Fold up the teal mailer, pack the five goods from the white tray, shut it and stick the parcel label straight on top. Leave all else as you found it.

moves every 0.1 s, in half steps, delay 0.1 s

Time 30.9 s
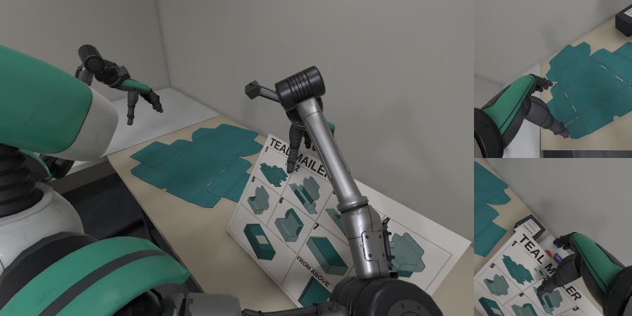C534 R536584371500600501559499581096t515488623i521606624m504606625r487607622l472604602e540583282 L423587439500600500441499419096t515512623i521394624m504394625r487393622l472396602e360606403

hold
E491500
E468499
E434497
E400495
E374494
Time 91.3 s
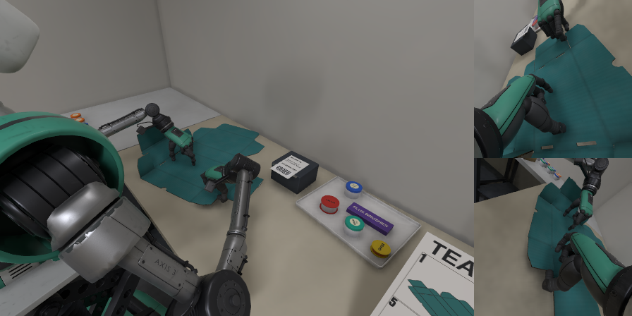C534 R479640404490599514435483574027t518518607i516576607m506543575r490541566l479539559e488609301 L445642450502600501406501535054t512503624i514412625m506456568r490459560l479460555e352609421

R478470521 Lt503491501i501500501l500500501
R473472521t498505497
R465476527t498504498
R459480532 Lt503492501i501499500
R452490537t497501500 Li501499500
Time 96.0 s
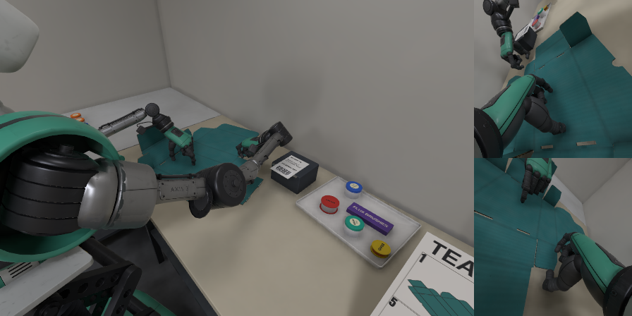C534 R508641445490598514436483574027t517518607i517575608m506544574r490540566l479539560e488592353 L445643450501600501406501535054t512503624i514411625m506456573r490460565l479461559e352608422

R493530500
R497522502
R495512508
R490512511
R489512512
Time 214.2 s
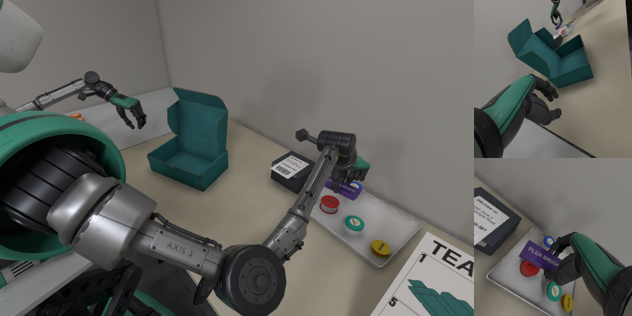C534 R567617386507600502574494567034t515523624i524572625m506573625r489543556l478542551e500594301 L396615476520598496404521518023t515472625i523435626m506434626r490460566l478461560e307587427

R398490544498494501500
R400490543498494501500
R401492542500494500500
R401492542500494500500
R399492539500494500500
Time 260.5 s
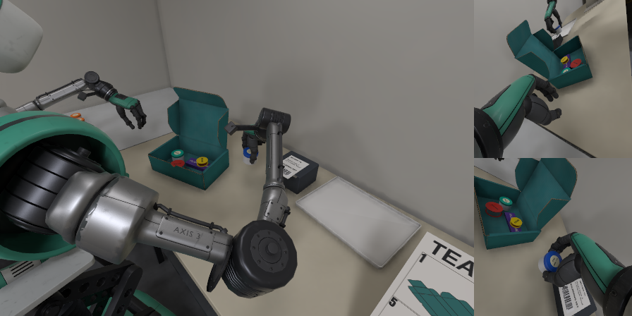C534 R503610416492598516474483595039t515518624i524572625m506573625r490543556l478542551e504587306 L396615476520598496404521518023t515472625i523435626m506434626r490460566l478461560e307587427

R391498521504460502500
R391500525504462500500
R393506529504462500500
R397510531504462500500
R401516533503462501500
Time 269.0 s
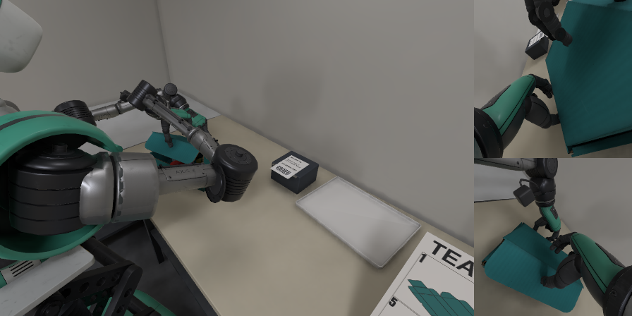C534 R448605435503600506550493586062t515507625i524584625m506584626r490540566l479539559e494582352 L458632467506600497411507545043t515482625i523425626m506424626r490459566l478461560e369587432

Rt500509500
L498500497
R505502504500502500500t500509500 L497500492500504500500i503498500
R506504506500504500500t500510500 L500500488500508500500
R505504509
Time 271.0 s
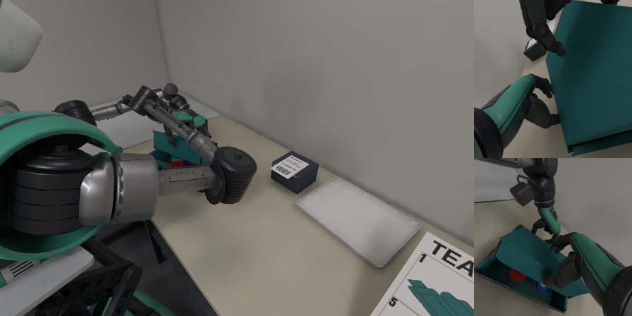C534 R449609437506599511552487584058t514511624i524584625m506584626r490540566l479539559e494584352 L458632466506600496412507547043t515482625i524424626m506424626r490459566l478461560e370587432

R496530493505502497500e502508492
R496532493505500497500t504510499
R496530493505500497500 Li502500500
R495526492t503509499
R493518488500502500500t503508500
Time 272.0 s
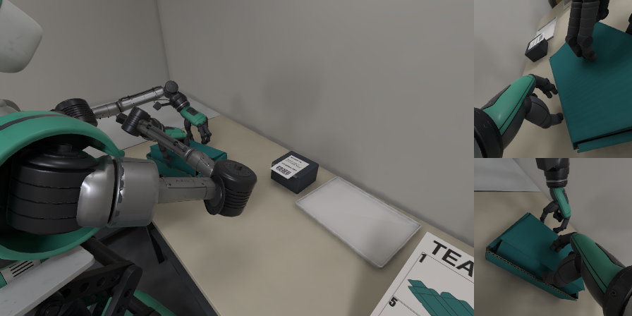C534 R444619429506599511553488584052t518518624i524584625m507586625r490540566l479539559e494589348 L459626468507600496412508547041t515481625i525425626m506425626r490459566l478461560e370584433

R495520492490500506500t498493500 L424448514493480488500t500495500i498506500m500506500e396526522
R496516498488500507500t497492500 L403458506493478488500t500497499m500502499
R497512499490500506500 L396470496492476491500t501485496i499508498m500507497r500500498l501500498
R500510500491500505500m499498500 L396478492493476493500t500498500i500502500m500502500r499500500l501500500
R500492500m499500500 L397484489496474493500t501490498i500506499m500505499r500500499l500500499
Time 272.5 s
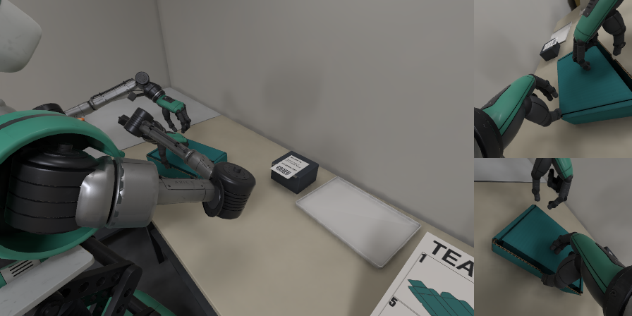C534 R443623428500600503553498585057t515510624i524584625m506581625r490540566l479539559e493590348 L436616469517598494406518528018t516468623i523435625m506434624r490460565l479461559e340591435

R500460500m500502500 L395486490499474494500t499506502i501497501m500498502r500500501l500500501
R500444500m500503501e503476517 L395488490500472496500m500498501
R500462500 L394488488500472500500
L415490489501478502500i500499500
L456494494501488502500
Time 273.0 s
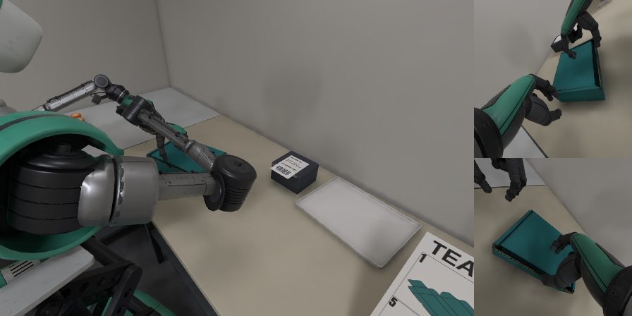C534 R443615428500600502553499585059t515510624i524584625m506583626r490540566l479539559e494586350 L410613466521598500402521505026t515474625i524433626m506433626r490460566l479461560e309589426

hold
hold
hold
Ri500501500
R499498498t500495501i498506501m500492498
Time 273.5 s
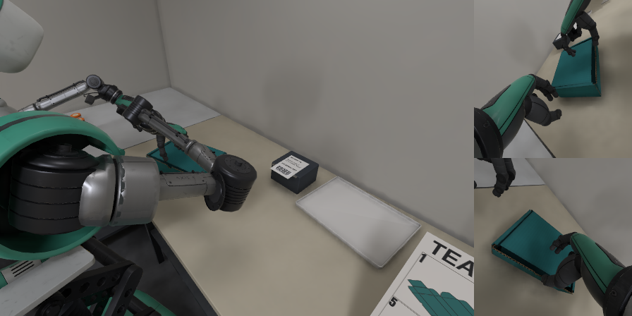C534 R444615428500600502553499585059t515510624i524584625m506583626r490540566l479539559e494586350 L408613466520598500402520503026t515474625i524433625m506432626r490460566l479461560e307589426

Rt500488501i495514501m499473483
Rt500482499i494518499m500465464
Rt500484498i493514497m501472455
Ri496507498
hold
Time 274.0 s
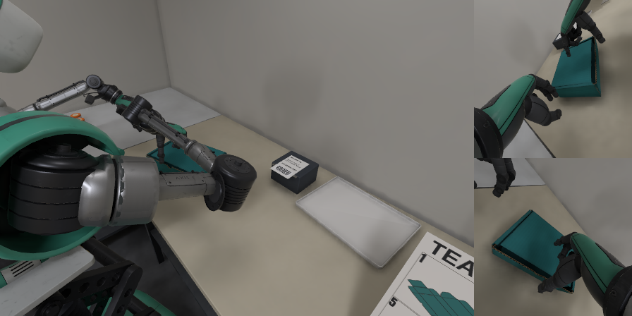C534 R444615428500600502553499585070t515489623i516605624m506544579r490540566l479539559e494586350 L408613466520598500402520503026t515474625i524433625m506432626r490460566l479461560e307589426

Rm500499495
hold
R518494496504500502500t500504501i499490502 L512498497501506502500t500504500i500496500m500496500
R556484484514498503500t500510501i499489501 L537494491503518508500
R590482475522498505500t500512501i500488501 L563492487503528512500
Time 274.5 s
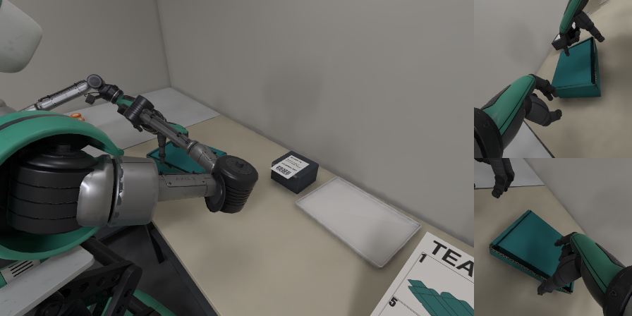C534 R448614427499600506553496585062t515493624i515597625m506543574r490540566l479539559e497586345 L411612466518598499402518509032t515477625i524430625m506430626r490460566l479461560e311590428

R606490470525500503500t500512500i500489500 L579496484504532514500
R606500470526502500500t500511500i500488500e542478375 L585502482505532516500
R601508470527504495500t500512500i500488500e530472378 L585504482507532515500
R600512471527508490500t500512500i500488500 L584502481506532513500
R599516469528510485500t500511500i500488500 L588502478503532512500
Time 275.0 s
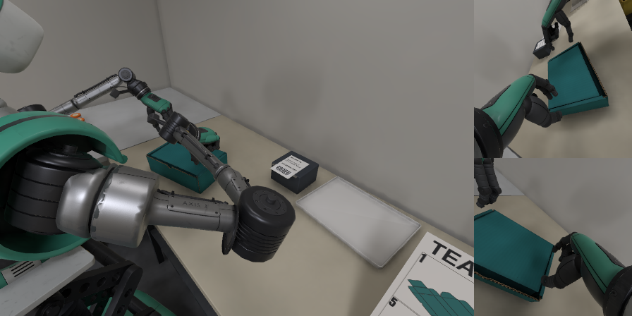C534 R476614420502596529555475580034t515512624i515579625m506543574r490540566l479539559e507581313 L433613461505600499408505538034t515478625i524429625m506428626r490460566l479461560e339589436

R596518469528512480500t500510500i500489500 L573502481502526511500
R590520467526514477500t500509500i500494500 L540500489503514505500
R584520469523516476500t501500500i500496500 L510498496503504501500
R575518470522516475500t501514497i502482496m500500498r500500499l500500499
R573516469521518473500t500503500i500499500m500501500r500500501l500500501
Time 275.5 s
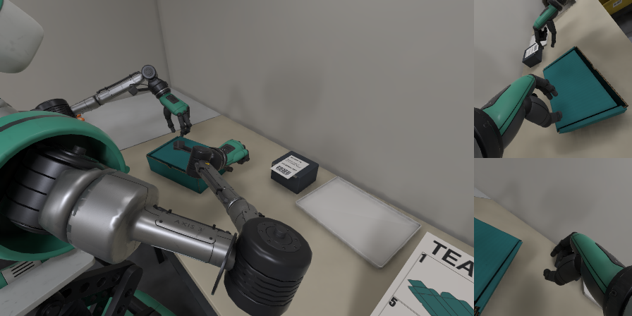C534 R500618413524584548556448564015t515523624i515564625m506543574r490540566l479539559e506576295 L442613459500600500413500549034t515478625i524429625m506428626r490460566l479461560e352587437

R571516470521518473500t500510498i501492498r500500499l500500499
R569516471518518472500t500497501i499508501r500500501l500500501 L501500502
R565516472517518471500t500498501m500500501
R562518475517518471500i499507501e496514505
R559520482517518471500
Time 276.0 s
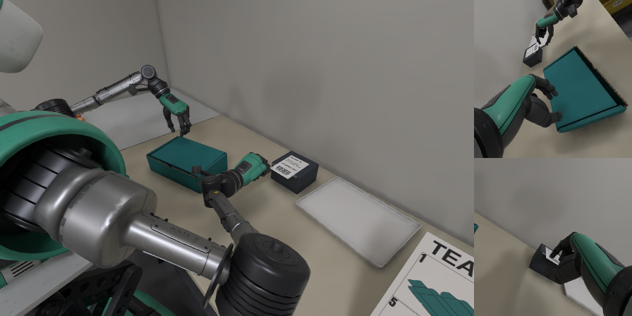C534 R519622406551567554549425545014t515526624i515566625m506544575r490540566l478539560e505578291 L442613459500600500413500549034t515478625i524429625m506428626r490460566l479461560e352587437

R549516491513514475500
R523512495506508487500
R506502499
hold
hold
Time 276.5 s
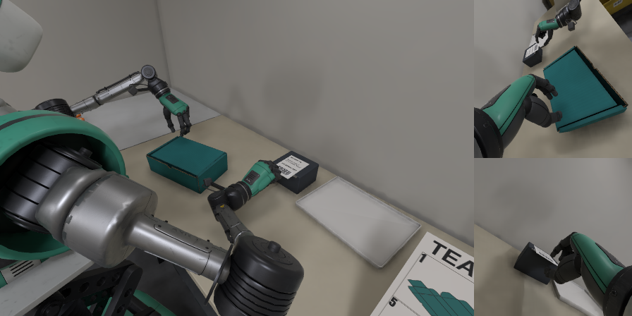C534 R526624404562557554543418537015t515526625i515567625m506544575r490540566l478539560e504581293 L442613459500600500413500549034t515478625i524429625m506428626r490460566l479461560e352587437

hold
R510500508
R519502516
R526504519
R525504517t500504500i500499501
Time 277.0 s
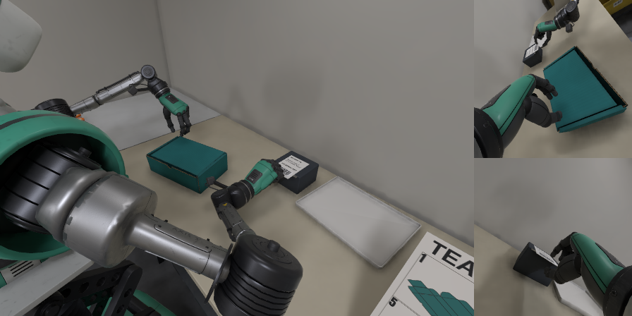C534 R529625407562557554543418537015t515526625i515567625m506544575r490540566l478539560e504582295 L442613459500600500413500549034t515478625i524429625m506428626r490460566l479461560e352586437

R521502515t500506500i500493501
R515500512t500506500i501490500
R508500509t500505500i501492500
R505500504t500505500
Rt500504499i501495499m500500499r500500499l500500499
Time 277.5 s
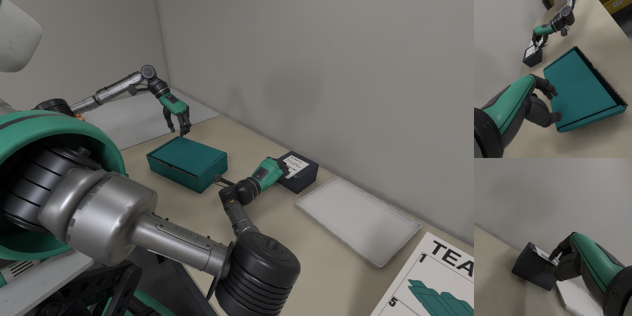C534 R533625410562557554543418537002t515534625i516558626m506544575r490540566l478539560e504584297 L442613459500600500413500549034t515478625i524429625m506428626r490460566l479461560e352586437

Rt500502500i500499500r500500499
Rt500503499i500495499
R500500500t500506498i501492497m500500498r500500498l501500498
Rm500500497r500500497l501500497
Rt500506498i501492497m500500497
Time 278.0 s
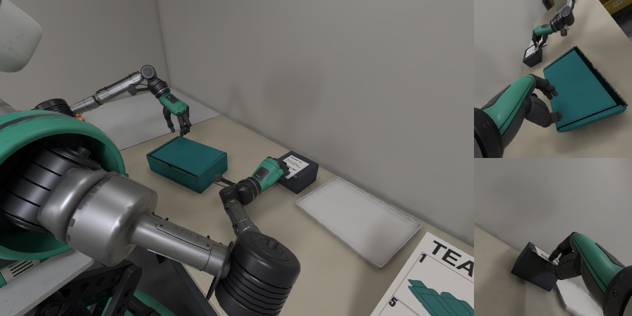C534 R533625410562557554543418537000t515538623i516556625m506544572r490540564l479539558e504584297 L442613459500600500413500549034t515478625i524429625m506428626r490460566l479461560e352586437

Rm500500497r500501498l500501498
Rt500504499r500501498
Rt500504499i501492498m500500498l500501499
Rt501506498i502491497m500500498r500501498l500500499
Rt501507498i502490497m500500498l500500498
Rt501508497i502489496m500500497r500501498l500501498
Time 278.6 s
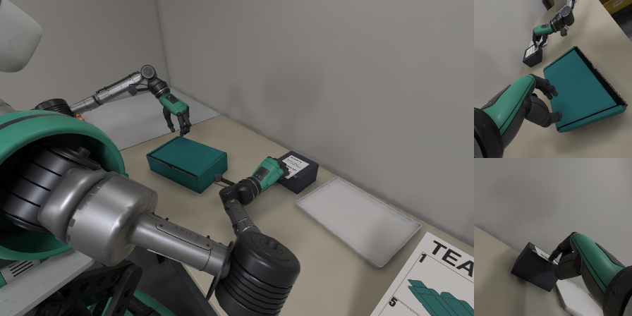C534 R533625410562557554543418537000t515539623i516555625m506544568r490541560l478540555e504584297 L442613459500600500413500549034t515478625i524429625m506428626r490460566l479461560e352586437

Rt501509497i502488495r499501498
Rt501510497i502486495m500500497r499501498l500501498
Rr500501498
Rm500501498r500501498
R500500500i502486494l500500499
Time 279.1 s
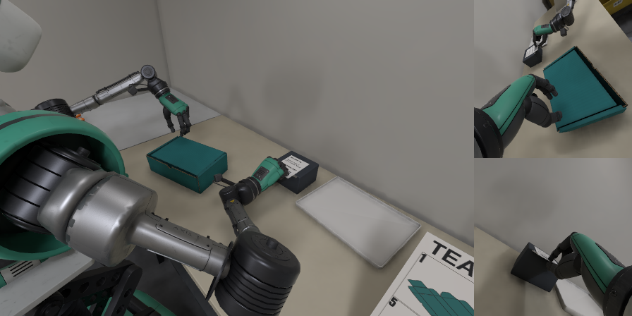C534 R533625410562557554543418537000t516540623i517555626m507544564r490543557l478541552e504584297 L442613459500600500413500549034t515478625i524429625m506428626r490460566l479461560e352587437

R500494500
R497484499m500500499r500500499
R494468494
R488452491
R482432486t501510496
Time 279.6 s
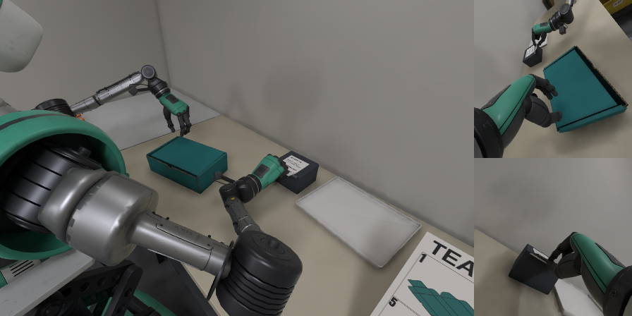C534 R532621409562557554543418537000t516541623i517551624m507545563r490543556l478541551e505580295 L442613459500600500413500549034t515478625i524429625m506428626r490460566l479461560e352587437

R481420484
R477416481
R475418478
R476434480
R482454486
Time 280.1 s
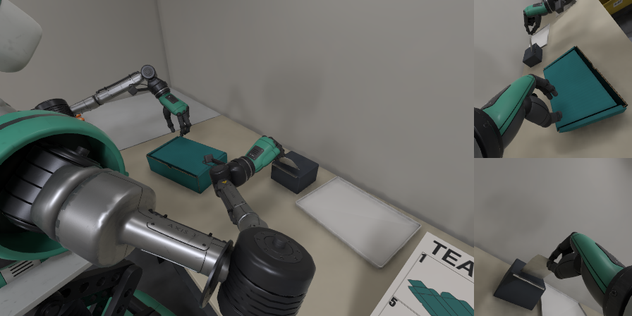C534 R526600404562557554543418537000t516541623i517551624m507545563r490543556l478541551e505570288 L442613459500600500413500549034t515478625i524429625m506428626r490460566l479461560e352586437

R491476494
hold
hold
hold
R462504519503496501500
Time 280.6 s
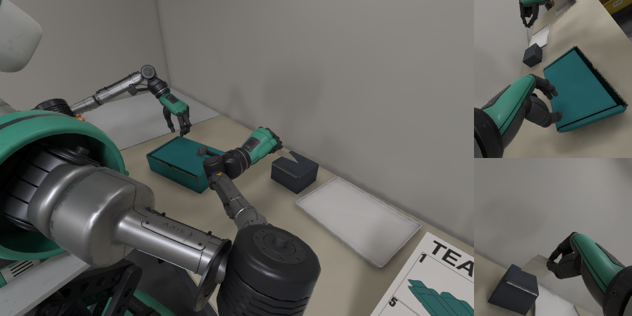C534 R525596403562557554543418537000t516541623i517551624m507545563r490543556l478541551e505568287 L442613459500600500413500549034t515478625i524429625m506428626r490460566l479461560e352587437

R422508537506494501500e506546543
R402510547506492501500
R405506547504492500500
R405508545504492502500
R404508543505492504500
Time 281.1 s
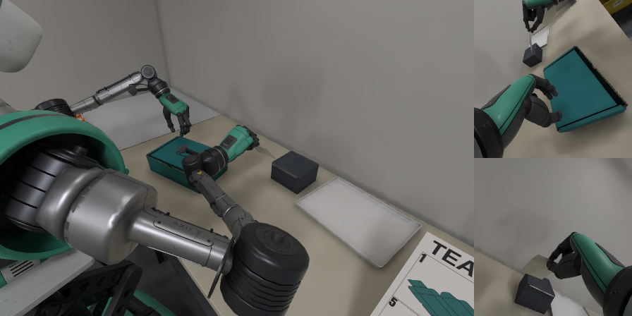C534 R504598413558555560541417536000t516541623i517551624m507545563r490543556l478541551e505583300 L442613459500600500413500549034t515478625i524429625m506428626r490460566l479461560e352587437

R403508544505492504500e481562573
R404504546502492503500e476556576
R405502545503494505500e470554577
R404500543503494505500t502510496i502490496e461550578
R404496543504494507500e456548581
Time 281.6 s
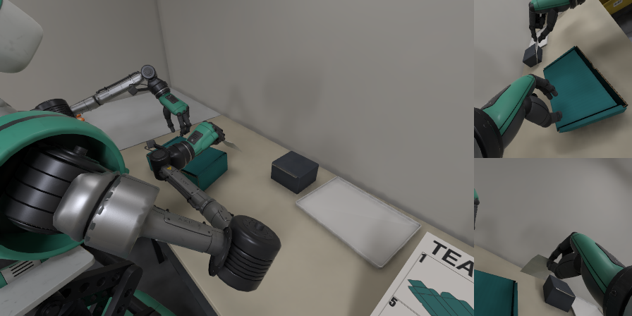C534 R479599424552555565543417536000t516541623i517551624m507545563r490543556l478541551e498598320 L442613459500600500413500549034t515478625i524429625m506428626r490460566l479461560e352587437

R404494543503494508500e451542580
R404502543503494508500e444538577
R412508540503496508500e443530568
R445508525501498506500
R479502508 L499500498
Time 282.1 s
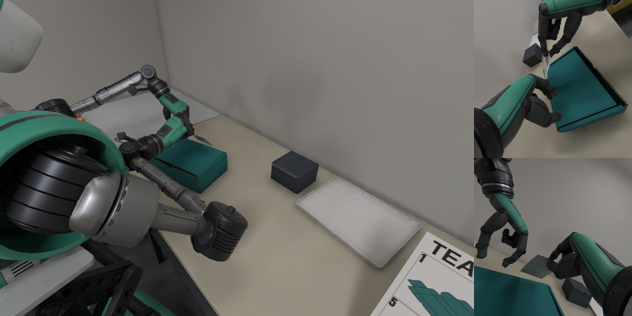C534 R455600435546557568547419536000t516541623i517551624m507545563r490543556l478541551e485607338 L442613459500600500413500549034t515478625i524429625m506428626r490460566l479461560e352587437

hold
hold
hold
hold
R505510504498496497500
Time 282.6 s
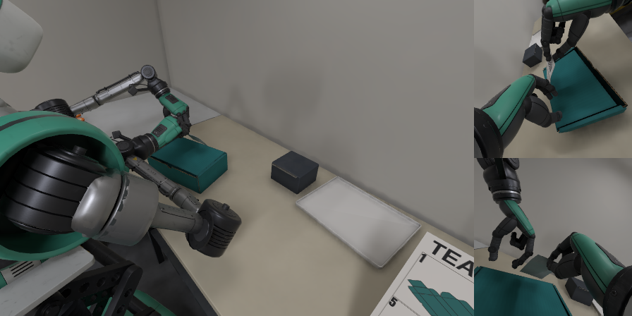C534 R454600436545557568547420536000t516541623i517551624m507545563r490543556l478541551e485607338 L442613459500600500413500549034t515478625i524429625m506428626r490460566l479461560e352587437

R509522506496494493500
R508524502
R501522497499498498500 L505500497
R491524485 L528504485
R482530476 L555508471
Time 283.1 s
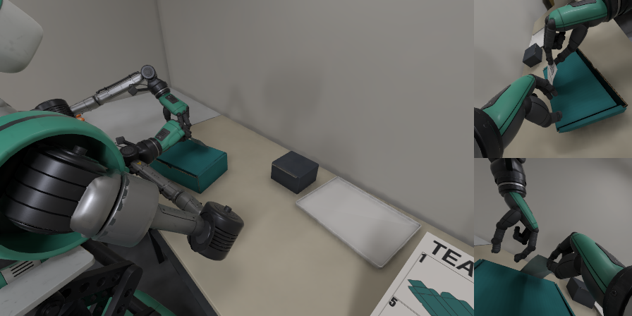C534 R455605436545557568544419539000t516541623i517551624m507545563r490543556l478541551e486608335 L443613458500600500413500549034t515478625i524429625m506428626r490460566l479461560e353587437

R484534474 L568510462
R486534478e496508490 L567516461
R488536481 L558530461e539502487
R489534486 L548542463
R494530490 L525538475
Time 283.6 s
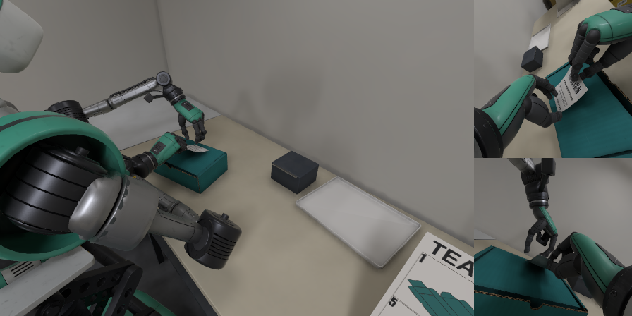C534 R451614430545557568544419539000t516541623i517551624m507545563r490543556l478541551e484610332 L459619449499600500413499549034t515478625i524429625m506428626r490460566l479461560e365587434

R495526492 L506530487
R498516497 L498528497
L500528500
L498528501
Rt502508497i501493497 Lt501499500
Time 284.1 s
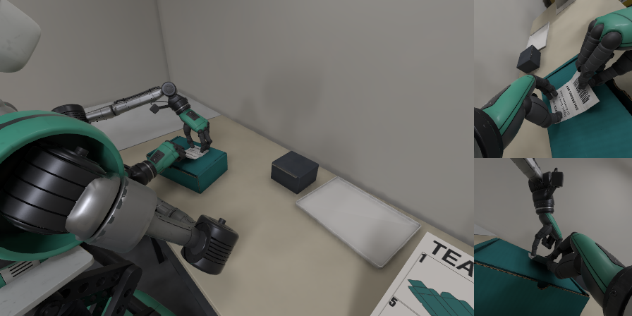C534 R450619429545557569543419539000t516541623i517552624m507545563r490543556l478541551e483611331 L461624446500600501413500549035t514479624i524429625m506429625r490460566l479461560e366589432

R500500500t500503499i500497499 Li500499500m500498500
Rt500499500i500501500 L497528502
R500500500t500499500i500501500 Lt501498500m500498501
Rt500498500i500502500 Lm500498501
Rt500498500i500503500
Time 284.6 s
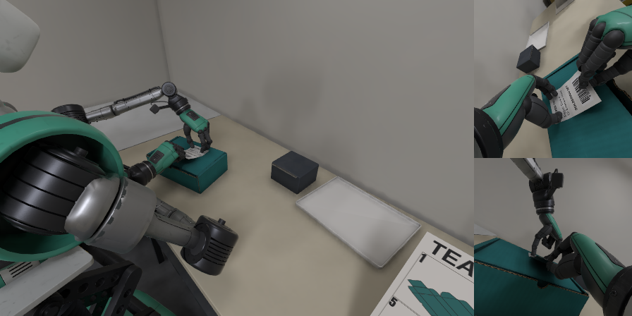C534 R450619428545557568544419539000t516539623i517553625m507545563r490543556l478541551e483611330 L461624446500600501413500549035t514479624i524429625m506429625r490460566l479461560e366589432

Rt500494500i499507500m500500502r500499501l500499501 Lt501496500i500501500m500500501
R500500500t500488501i499511501m500501504r500500503l501499504 Lt501491499i499503500m500503500r500500498l500500498
R499500498t500487501i498510501m500499506r500499504l501499503 Lt502486498i499506499m500505499r500500497
R496500493t500488500m500497506r500498507l501499506 Ll501500497
R491498489t500491500m500498505 Lt502487498r500500497
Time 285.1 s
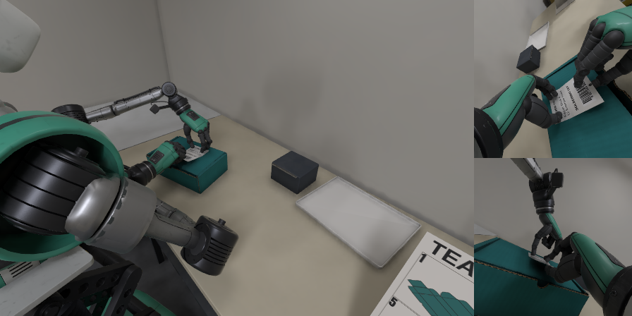C534 R450619428546557568544419539012t515527624i516565625m507545568r490542560l478540555e483611330 L461624447500600501413500549032t515478624i523431625m506432624r490460564l479461558e365589433

R489498486m500500505r500499504l500499504 Lt500491499i500501500m500499500r500500497l501499497
R487498482i500501500m500500502r500500502 Lt498495500i500498501m500498501r500500497
R489500483t500499500m499500502r500500502 Lt498496500i501497501m500497501r500500497l500500498
R493502488t500504500 Lt499498500i501496501m500497501r500499498l500499498
R497502495t500505500 Lt499499500r499499500l500499500
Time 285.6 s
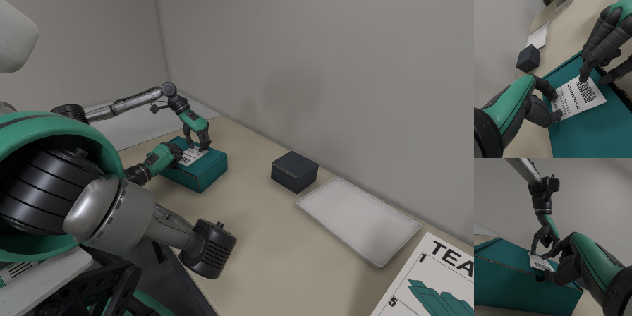C534 R447618424545557569543419539018t515522624i515567625m506543573r490540566l478539559e483612329 L461624446499600501413499549027t516476624i523434624m506433624r490460560l479460554e365589432

Rt500504500 Lt499500500i500495501m500497501r499499502l500500501
Rt500503500 Lr500500503l500501502
Ll500501502
Li501495501r500500502l500501502
Lt499500501m500496501
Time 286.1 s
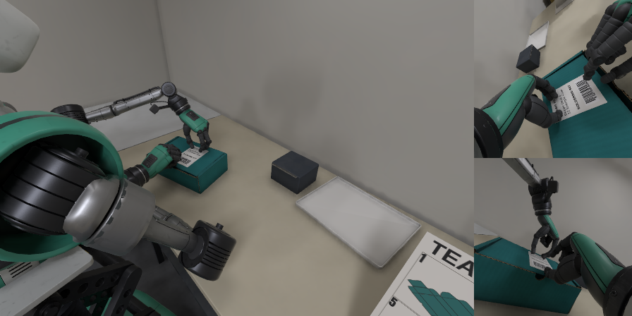C534 R446618424545557568544419539013t515527624i515567625m506543574r490540566l478539559e482612329 L461624446500600501413499549028t516476624i523434624m506433624r490459562l478460556e365589432

R505502504 Lr500500502l501500501
R505504504 Ll501500501
R505504504
Ll500500501
hold
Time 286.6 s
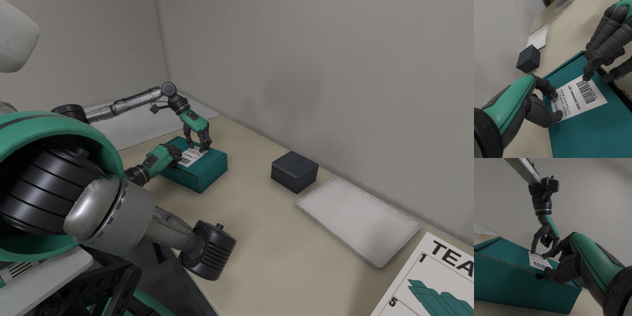C534 R447619424545557568544419539013t515527624i515567625m506543574r490540566l478539559e482612328 L461624446500600501413499549030t516477624i523432624m506431624r490459564l479461558e366589432

hold
R496492479e506498494 L499508503
R497480457497500499500t500497500i500503500e513494483 L496490498
R534468456486504500500t500491500i500509500e533478470 L478482469t499501500
R576460467473506502500t500486500i500514500e551458461 L461484442t499502500i500498501r500500502l500500501
R600458487471508506500t500483500i500517500e558448464 L466500448i500499500
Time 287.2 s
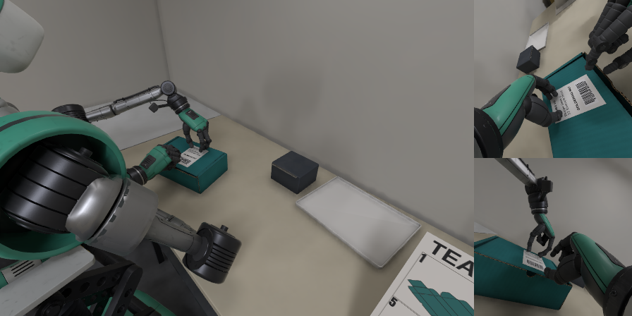C534 R451614417546562564544422544021t515522624i516572626m506543574r490540566l478539559e489608323 L459622443500600500413499549033t516477624i524429625m506429625r490459564l479461558e360591433

R606462507473508510500t500482500i500517500e551448473 L484514477r500501501
R607466528477508512500t500486500i500513500e543450485 L498524497
R608468537481510514500e535454495 L501524502
R605470541483510515500e527458502 L500502500
R605472543484510517500e521464508 L495488496
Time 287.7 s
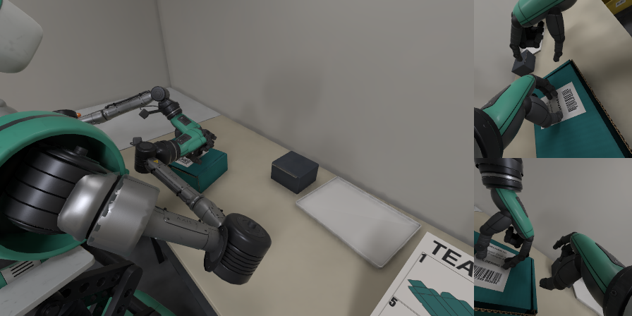C534 R479606421543578545555438555053t515500624i515593626m506543574r490540566l478539559e500595319 L455624438500600500413500549035t515479624i524429625m506429625r490460566l478461559e357594433

R606474545484510517500e517466513 L480482472m501499501
R607472540484510517500e517466516 L467484450
R607468525484508517500 L470502455
R607466506486508518500 L485514479
R607464483486508518500 L497522495
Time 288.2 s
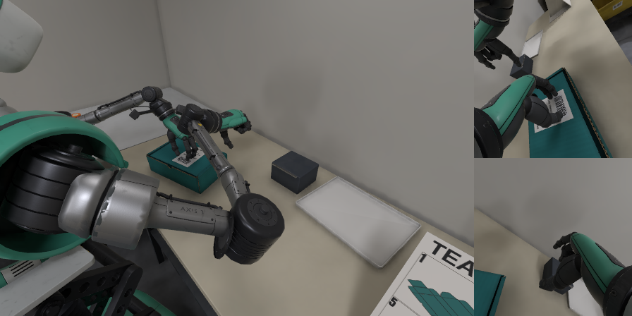C534 R506598429533590530568455558054t515500624i515594626m506543574r490540566l478539559e504586322 L450623430500600501413500549035t515478624i524429625m507428626r490460566l478461559e351596432

R603464465486508518500 L500520500
R594462446486508516500 L500490500
R587462435488506515500e517456452 L494464506498500501500m499500500
R583462429489506516500 L476446529495494496500
R584462427489506516500 L452450556494486494500t500503500i500497500m500497500
